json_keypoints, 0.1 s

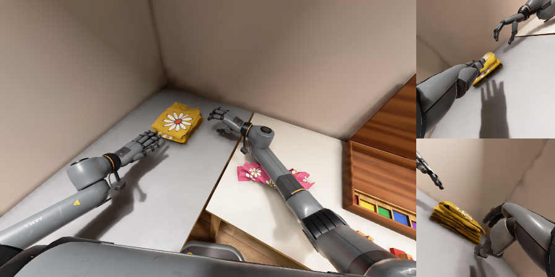R 633 29 849, 38 67 -64, 31 56 77, 57, tips 17 10 124, 27 83 124, 6 83 124, -16 83 121. L 434 291 827, 31 -13 -94, -88 32 -34, 27, tips 56 -104 74, 33 -143 96, 6 -152 101, -22 -145 97. Base. Camera 125 8 1372, 62 7 -78, 11 -99 0
{"right": {"points": [587.7, -51.6, 925.1, 620.8, 8.0, 819.2, 644.7, 50.6, 878.3], "thumb": [17.2, 10.2, 123.6], "index": [26.9, 83.3, 124.3], "middle": [5.6, 83.4, 124.4], "ring": [-15.9, 83.5, 121.1]}, "left": {"points": [396.5, 305.8, 939.9, 413.4, 298.3, 819.0, 455.1, 283.0, 835.0], "thumb": [56.5, -103.8, 74.2], "index": [33.3, -142.6, 96.5], "middle": [5.6, -152.5, 101.2], "ring": [-21.9, -144.7, 96.8]}, "base": [0.0, 0.0, 0.000]}

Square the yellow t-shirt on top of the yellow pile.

{"right": {"points": [588.0, -51.5, 924.9, 621.1, 8.0, 818.8, 645.0, 50.7, 878.1], "thumb": [17.3, 10.0, 123.6], "index": [26.7, 83.5, 124.3], "middle": [5.6, 83.1, 124.4], "ring": [-15.7, 83.7, 121.1]}, "left": {"points": [392.6, 312.6, 925.4, 407.5, 305.8, 804.2, 449.1, 290.6, 819.2], "thumb": [57.3, -104.0, 74.2], "index": [33.4, -142.4, 96.6], "middle": [5.6, -153.2, 101.5], "ring": [-21.8, -144.7, 96.9]}}
